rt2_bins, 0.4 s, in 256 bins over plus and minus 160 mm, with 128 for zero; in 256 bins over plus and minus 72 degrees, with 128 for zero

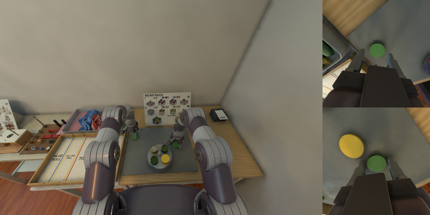R 478 -133 24, 0 0 -100, -62 -79 0, 67. L 564 208 63, 0 0 -100, -69 -73 0, 67. Base. Camera 27 -2 864, 72 -2 -69, -3 -100 0

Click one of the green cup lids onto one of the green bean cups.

0 128 128 128 128 128 128 134 128 128 128 128 128 128 74 128 128 128
